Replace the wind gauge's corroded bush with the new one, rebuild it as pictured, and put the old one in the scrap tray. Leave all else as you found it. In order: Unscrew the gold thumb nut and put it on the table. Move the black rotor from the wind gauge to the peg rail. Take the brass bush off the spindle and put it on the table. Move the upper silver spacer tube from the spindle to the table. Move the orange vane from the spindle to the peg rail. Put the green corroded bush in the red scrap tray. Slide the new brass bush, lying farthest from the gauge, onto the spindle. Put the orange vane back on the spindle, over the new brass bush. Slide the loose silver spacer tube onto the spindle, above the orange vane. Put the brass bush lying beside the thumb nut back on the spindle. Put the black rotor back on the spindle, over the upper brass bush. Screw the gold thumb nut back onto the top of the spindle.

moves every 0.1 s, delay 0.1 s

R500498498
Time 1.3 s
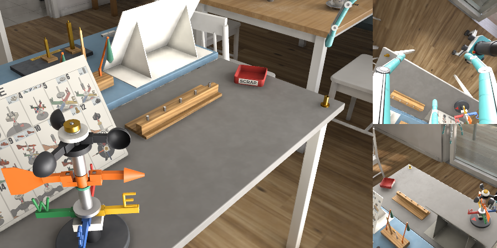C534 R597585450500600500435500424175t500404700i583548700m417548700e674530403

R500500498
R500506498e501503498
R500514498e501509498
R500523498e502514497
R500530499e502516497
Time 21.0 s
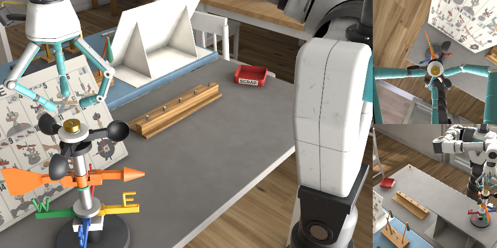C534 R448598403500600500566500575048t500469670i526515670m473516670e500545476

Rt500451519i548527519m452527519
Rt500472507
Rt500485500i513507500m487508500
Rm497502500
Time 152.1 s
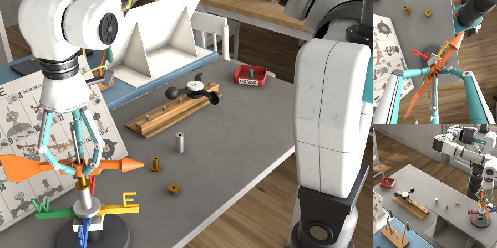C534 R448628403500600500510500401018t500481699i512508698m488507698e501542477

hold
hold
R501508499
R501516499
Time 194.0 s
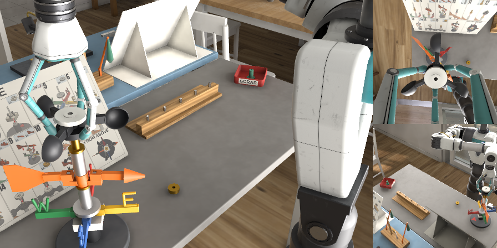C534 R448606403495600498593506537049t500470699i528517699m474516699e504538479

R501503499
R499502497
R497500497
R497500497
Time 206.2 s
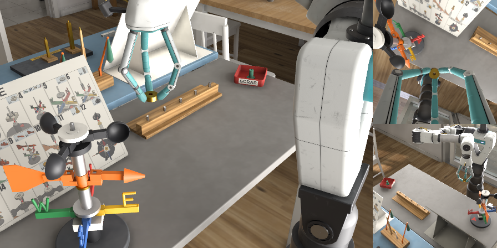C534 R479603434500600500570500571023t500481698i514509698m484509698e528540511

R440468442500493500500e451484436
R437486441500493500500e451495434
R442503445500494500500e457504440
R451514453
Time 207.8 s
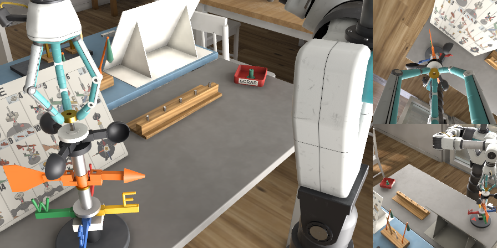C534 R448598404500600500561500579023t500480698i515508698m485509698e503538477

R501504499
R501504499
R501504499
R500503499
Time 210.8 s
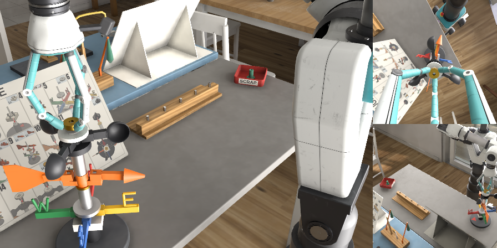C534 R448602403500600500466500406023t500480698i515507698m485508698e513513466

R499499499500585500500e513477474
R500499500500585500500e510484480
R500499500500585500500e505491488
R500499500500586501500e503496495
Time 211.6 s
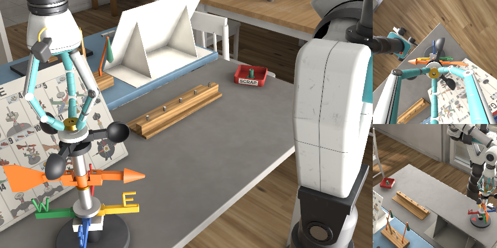C534 R448602404500600500415500553023t500480698i515507698m484508698e518504456

R501499499500583500500e501498498
R501499499500572500500
R501499498500557500500t500508498i491493497m508492497
R500499498500536501500t500503499i497498499m503497499
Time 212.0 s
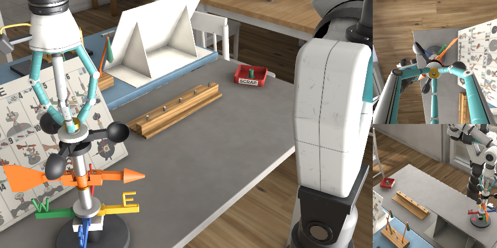C534 R448603404500600500486500599023t500480698i515507698m484508698e519503456

Rt500499500i501500500m499500500
R500499498500508500500t500498500i501500500m499500500
Rt500498500i502501500m499500500
Rt500498500m499500500
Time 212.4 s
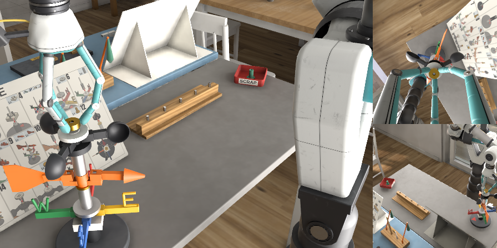C534 R448602404500600500517500599027t500479698i516508698m483510699e520501453

Rt500499500
Rt500501500
Rm499499499
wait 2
R501500499501484500500
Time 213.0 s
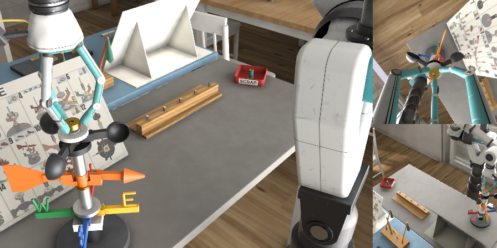C534 R448602404500600500518500598029t500478698i517509698m481510698e520501453

R501499499501466500500m501500500e493511515
R501499499500446500500
R500499499500432500500i501500500m500501501e487523529
R500499498500424500500
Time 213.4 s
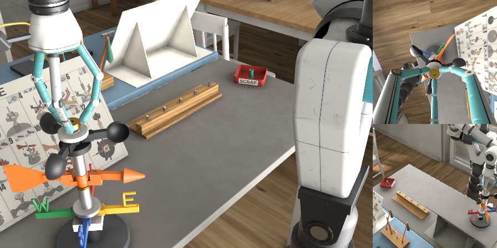C534 R448602404500600500491500600029t500478698i518509698m481510698e518504457

R500499498500420500500e484529528
R501499498500418500500m499500500
R501499499500418500500t500498500i502502500m499501500e485531524
R501499499500417500500t500498501i503502501m498501501
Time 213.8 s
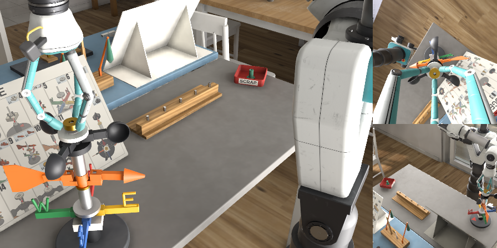C534 R448602404500600500415500553030t500478698i518510699m480510699e514512466

R500499499500417500500t500497501i503502501m498502501e486531518
R500499498500417500500
R500499498500418500500i501501500e487530513
R501499498500418500500
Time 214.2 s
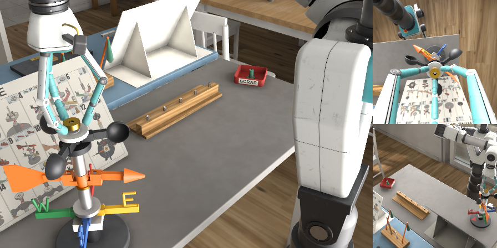C534 R448602404500600500405500469036t500475699i521512699m478512700e509521472

R501499498500418500500e489527509
R501499498500417501500
R500499498500417501500e491525507
R500500499501417500500
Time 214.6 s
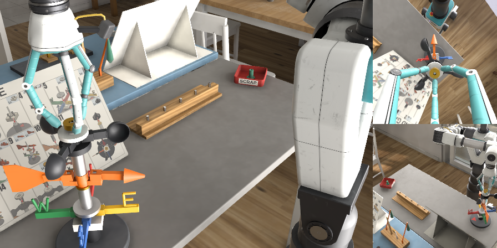C534 R448602404500600500452500412037t500475699i522512699m478512700e506530475

R500500499501417500500
R500500498501417500500e491524502
R501499498500417500500
R501499499500418500500e494521503
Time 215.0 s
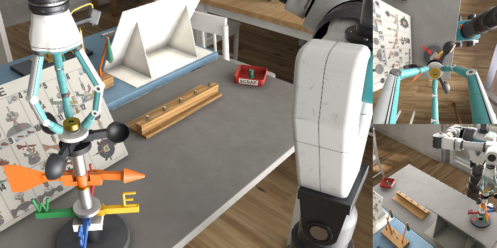C534 R448602404500600500537500407037t500475699i522512699m478512700e503538477

R501499499500418500500
R500500499500418500500e494520501
R500500498500417501500
R500500498500417501500e498506500
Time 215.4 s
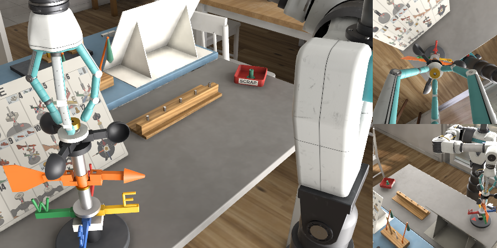C534 R448602404500600500598500478037t500475699i522512699m478512700e501544478

R500499498500418501500e501501500
R501499498501425500500
R501499498501435500500t500502500i498499500m503499500
R501500498500455500500t500504500i496498500m504497500
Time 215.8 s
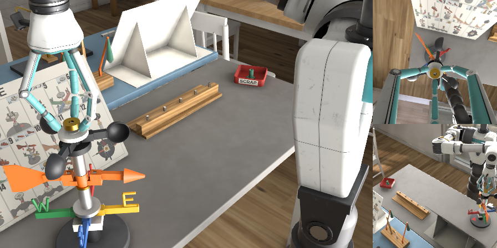C534 R448602404500600500582500558037t500475699i522512699m478512700e501546477

R500500499i496498500m504497500
Rt500504500i496498500m504498500
Rt500501500m503499499
Rt500506498i492496497m508496497
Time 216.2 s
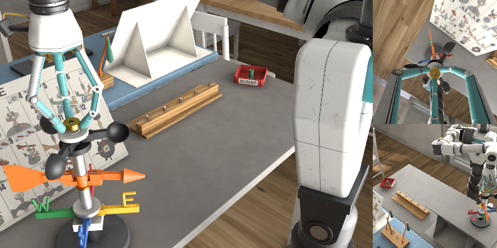C534 R448602404500600500561500579027t500480699i518510699m483510700e500548477

Rt500510497i486492495m514492495
Rt500512496i483490494m517490494
hold
Ri485492495m517491494
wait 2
R501498498500513500500e501494499
R501498498500528500500
R501498499500550500500
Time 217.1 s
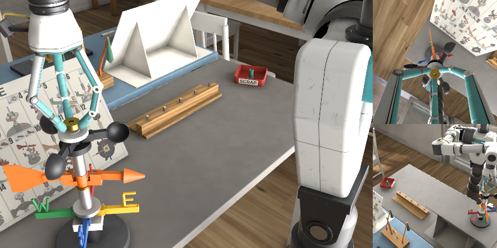C534 R448602404500600500561500579023t500482698i516509699m484509699e500548477

R500499499500566500500t500508498i486495495m513491495e505485501
R500499499500577500500t500506498i488497496m510492496
R500499499501582500500e507479499
R500499498500584500500
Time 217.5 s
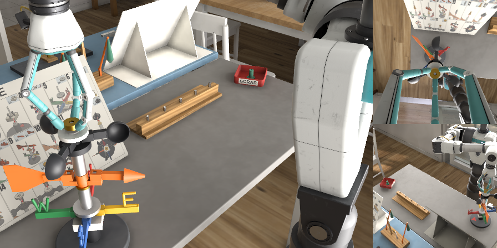C534 R448602404500600499592500540023t500482698i517508699m485510699e501544478

R500499499500585500500e508477498
R500498498500585500500t500508498i486496496m513492495
R500498498500585500500i485495495m513491495e509475496
R500499498500585500500t500510497i483494494m515490494
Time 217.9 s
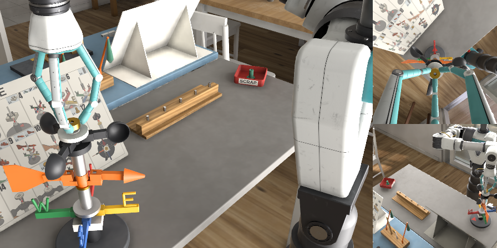C534 R448602404500600500584500446024t500482698i517509699m485509699e503537477

R500499498500585500500t500511497i482494494m516489494e510473493
R500499498500585500500
R500498499500586500500e511472490
R500499499500586500500i482495494
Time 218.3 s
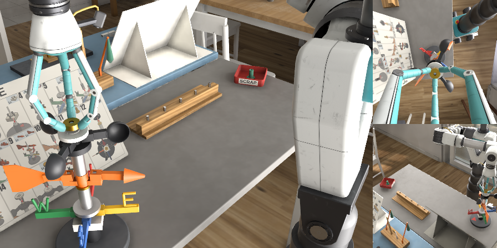C534 R448603404500600500521500402023t500482698i516509699m485509699e506529475

R500499499500585500500e512472488
R500498498500585500500
R500498498500585500500e513470482
R500498498500585500500
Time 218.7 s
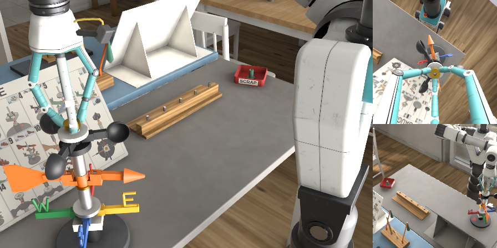C534 R448603404500600500429500430023t500482698i516509699m485509699e510520471

R500498499500585500500e515469477
R500499499500585501500
R500499499500585501500e517469471
R500499499500585501500
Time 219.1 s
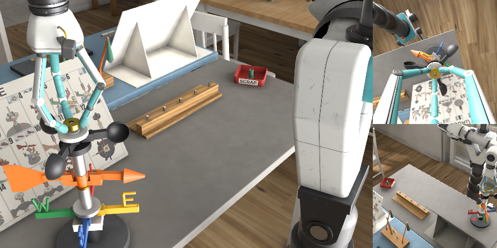C534 R448603404501600500400501500023t500482698i516509699m484508699e514511464

R500498499500586500500e512480477
R500498499500586500500e506489486
R500498499500583500500
R500499499500571500500t500510497m518490493e503496494
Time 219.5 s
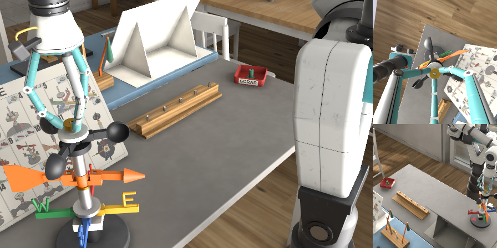C534 R448603404500600500447500585023t500482698i515509699m484509699e518504457

R500498499500556500500t500508498i488496496m514493495
R501498499500536501500t500503500i496499499m505497499
Rt500499500i501500500m499500500
Rt500499500i501501500m499500500
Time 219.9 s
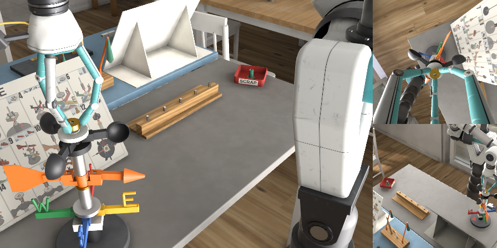C534 R448603404500600500511500599024t500482699i516509699m484509699e519502454

R501499499500503500500t500498500i501501500m498500500
Rt500498500i501501500m498500500
Rt500497500i502502500m497501500
Rt500498500
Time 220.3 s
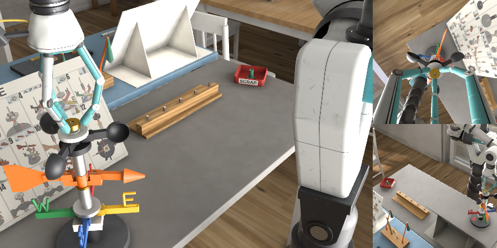C534 R448602404500600500518500598028t500479699i518510699m481510700e520502454

Rt500498500i503502500m498502500
Rt500498500
Rt500498501
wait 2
R500499499500484500500
R500499499500466500500
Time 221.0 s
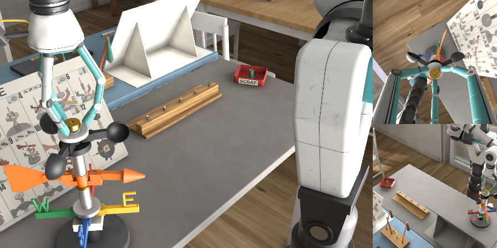C534 R448602404500600500518500598036t500475700i521513699m479512700e520502454

R500500499500445500500
R501500499500432500500t500499500e484526529
R501500499501424500500
R501499499501420500500e484530527
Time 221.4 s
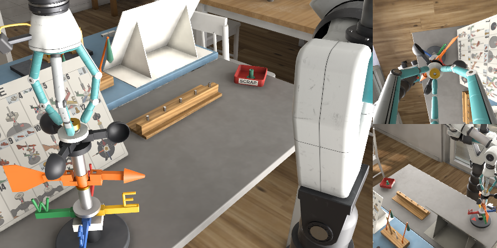C534 R448603404500600500473500596037t500475700i521513699m479512700e516507461

R501499498500418500500
R500499499500418500500e485532523
R500499499500417500500
R500499499500417500500e488530518
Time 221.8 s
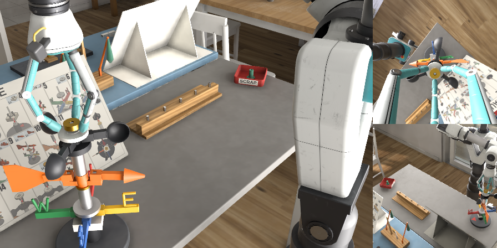C534 R448602404500600500410500543037t500474700i521513699m479512700e512516468

R500499499500417500500
R500500498500418500500e488530513
R501500498500418500500
R501500499500418500500e489527508
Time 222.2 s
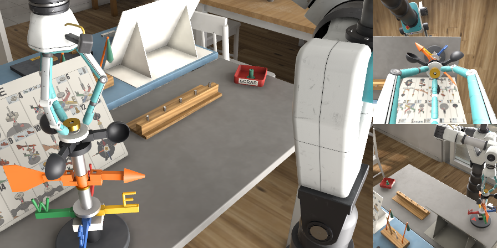C534 R448602404500600500409500459037t500474700i521513699m479512700e508525474

R501499499501417500500
R500499499501417500500e491526506
R500499498500417500500
R500500498500417500500e491524503
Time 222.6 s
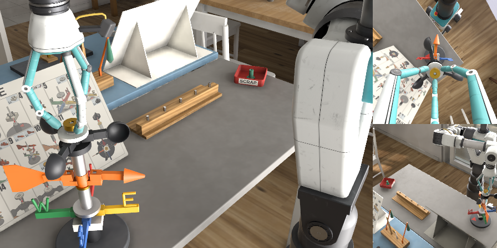C534 R448602404500600500472500404037t500474700i521513699m479512700e505533476

R501500499500417500500
R501499499500417501500
R501499498500418501500e493522502
R500499498501418501500
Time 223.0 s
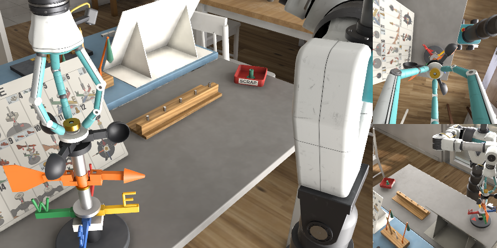C534 R448602404500600500556500417037t500474700i521513699m479512700e502541478

R500499498501418500500e494517498
R500500498501417500500e496512499
R501499499500417500500e499503500
R501500499500418500500e500502501
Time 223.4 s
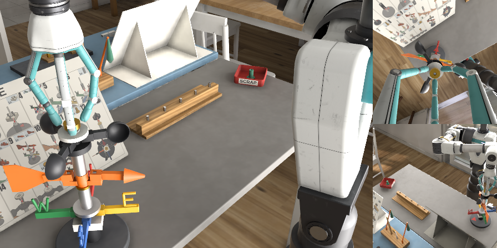C534 R448602404500600500599500489037t500474700i521513699m479512700e500546477

R501500499500425500500
R500499499500435500500t500503500i498499501m503498500
R500499498500455500500t500506500i497498501m505497500
Ri496497500m505497500
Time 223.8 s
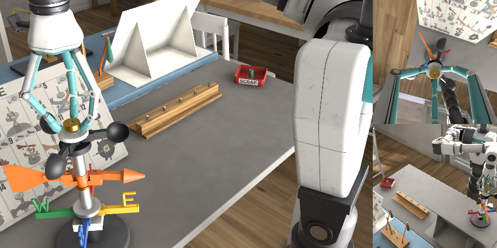C534 R448602404500600500577500564036t500475700i521513699m479512700e500547478

Rt500501499i498498499m502499499
Rt500505498i493496497m507496497
Rt500508497i490494496m511494496
Rt500506499i493496498m509496498
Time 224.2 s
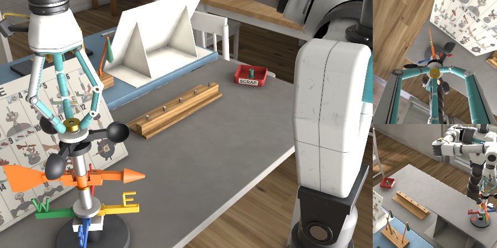C534 R448602404500600500561500579026t500480699i517510699m483509699e500549477

Rt500506499i492495498m510495497
Rt500508498i490494497m512494496
Ri489494497m513493496
hold
Rm513494496
hold
R501500499500502500500
R501500499500513500500
R500500499500528500500e502492500
R500499499500549500500
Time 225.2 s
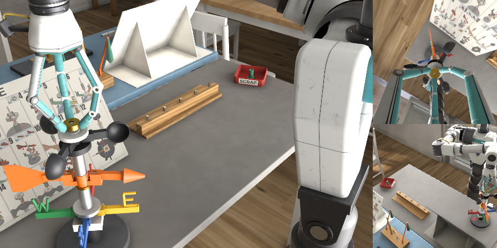C534 R448602404500600500563500578024t500481699i516509699m484509699e500549477

R500499499500565500500t500509498i488494496
R500499499500577500500t500510497i486493495m515492495e505483500
R500500499500582500500t500508498i488495496m512493496
R501499499501584500500e507479499
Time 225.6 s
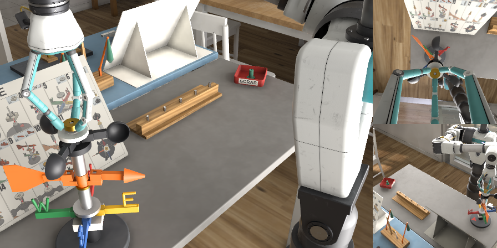C534 R448602404500600499595500531023t500482699i516509699m484509699e501545478

R501500499500585500500t500509497i486494495m514492495e507477498
R501499499500585500500t500510497i485492495m516491494
R501500499500585500500t500512496i483491494m517490493e507476495
R501499499500585500500
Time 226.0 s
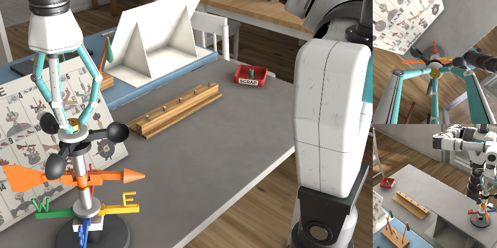C534 R448602404500600500584500446023t500482699i516509699m484509699e503538477

R501499499500585500500i483492494e508475493
R501499499500585500500
R501499499500585500500e510473491
R501499498500586500500
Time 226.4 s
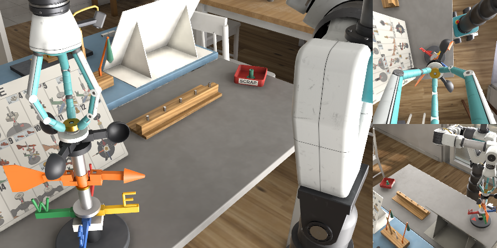C534 R448603404500600500510500401023t500482698i516509699m484509699e506530475

R501499498500586500500e512471488
R500499498500585500500
R500499498500585500500e513470483
R500499498500585500500
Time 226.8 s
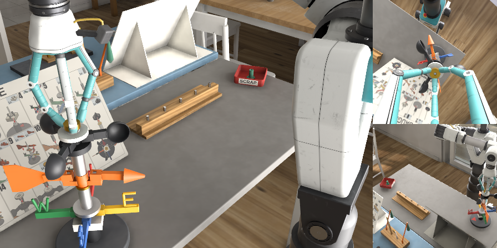C534 R448603404500600500429500430023t500482698i516509699m484508699e509522472

R500499498500585501500e515469479
R500499498500585501500t500511497m518492494e515470476
R500499499500585501500
R500499498500585500500e516471470
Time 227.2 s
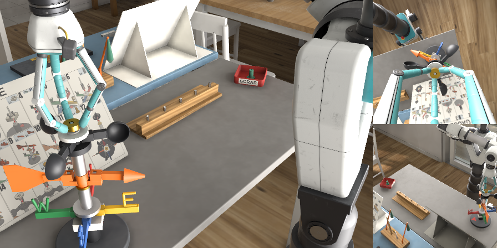C534 R448603404500600500400500501023t500482698i516509699m484508699e513512466

R499499499500585500500e513477474
R499499499500585500500e509484481
R500499499500583500500e506490487
R500499499500572500500
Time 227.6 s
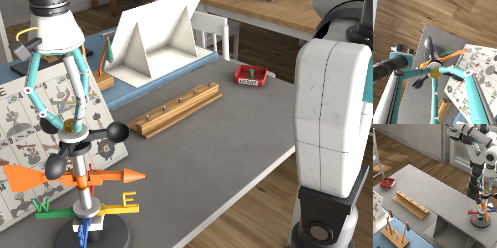C534 R448603404500600500447500585023t500482698i516509699m485509699e518505458

R500499499500557500500t500509497i487494495m513493495
R500499499500536501500t500503499i495498499m504498499
R500499499t500499500i500501500m499500500
R500499499500508500500t500499500i501501500m499501500
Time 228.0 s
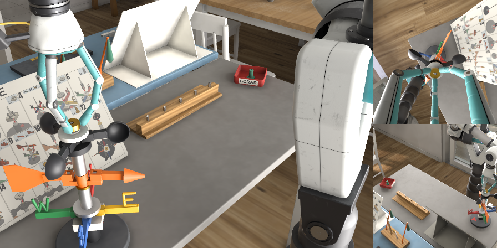C534 R448603404500600500507500600023t500482698i516509699m484509699e520502454

Rt500499500i502501500m499501500
Rt500498500i502501500m499501500
Rt500496500i503502500m497502500
hold
